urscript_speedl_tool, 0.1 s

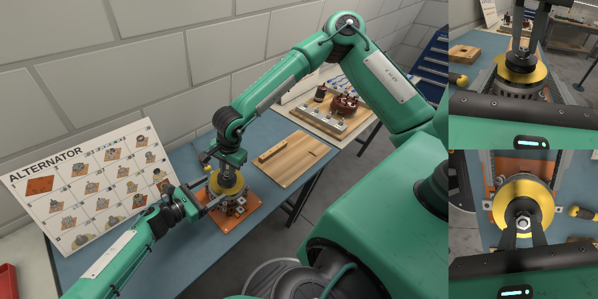R 15 549 434, 0 100 0, -81 0 58, 23. L -32 573 390, 76 10 64, 64 0 -77, 84. Base. Camera 700, 1 71 70, 100 -1 0

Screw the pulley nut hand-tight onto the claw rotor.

speedl(in_tool([0.000, 0.000, 0.000, 0.00, 0.00, 0.00]), a=5) # right
rq_move(255) # right
speedl(in_tool([0.004, 0.000, 0.005, 0.00, 0.00, 0.00]), a=5) # left
rq_move(60) # left
set_base([0.000, 0.000, 0.00])
